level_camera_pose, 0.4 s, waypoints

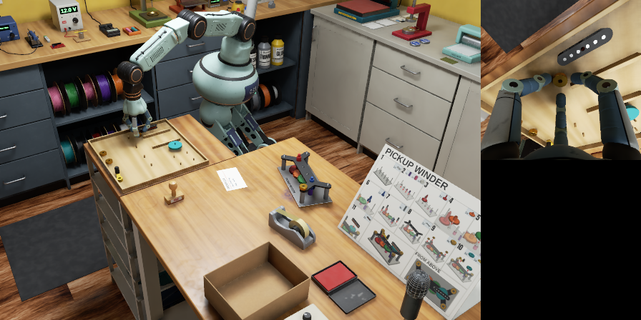R -404 989 1664, 0 100 0, 89 0 -46, 36, tips 0 -26 146, 23 13 147, -23 13 146. Base. Camera 1824, 0 56 83, 100 -1 0
R399747666500600500589500454036t500500500i500500500m500500500 B500500500

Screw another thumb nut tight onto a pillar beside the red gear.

R399750666500600500589500454037
